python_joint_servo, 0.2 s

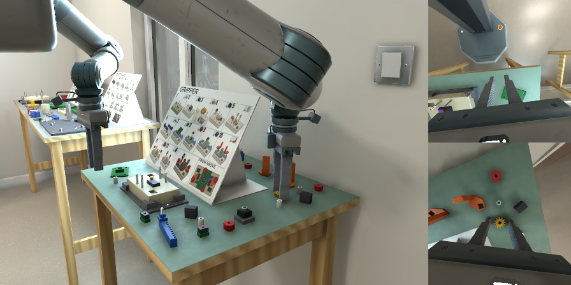R joints 51 33 -74 83 -121 80 77, 612 -218 15, -1 0 -100, -48 -88 0, 50. L joints 60 35 -124 143 -146 84 -58, 239 163 56, 0 0 -100, -5 100 0, 28. Torso joints 912. Base. Camera -1 -801 367, 55 80 -25, 83 -56 0
right.servo_j([0.896, 0.572, -1.288, 1.450, -2.112, 1.405, 1.342])
right.gripper.move(0.050)
left.servo_j([1.054, 0.605, -2.163, 2.490, -2.541, 1.458, -1.012])
left.gripper.move(0.028)
torso.move(0.912)
base.move(0.000, 0.000, 0.000)

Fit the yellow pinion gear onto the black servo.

right.servo_j([0.897, 0.570, -1.288, 1.448, -2.111, 1.406, 1.341])
right.gripper.move(0.027)
